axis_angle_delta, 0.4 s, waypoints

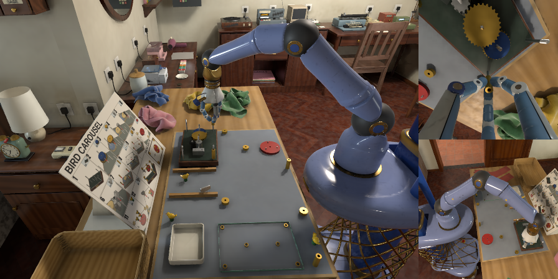R 541 -260 99, 1 -3 -100, 29 -96 3, 8, tips 0 -11 146, 10 6 147, -11 7 147. Base. Camera 554 653 648, 0 -81 -58, -100 1 -3

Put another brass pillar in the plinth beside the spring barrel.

position: 0.0 0.0 -2.8; rotation: 0.74 -0.66 -0.12 0.5; gripper: 0.0; thumb: 0.0 0.8 -0.4; index: -1.1 -0.6 -0.6; middle: 1.2 -0.6 -0.7
base: 0.0 0.0 0.0
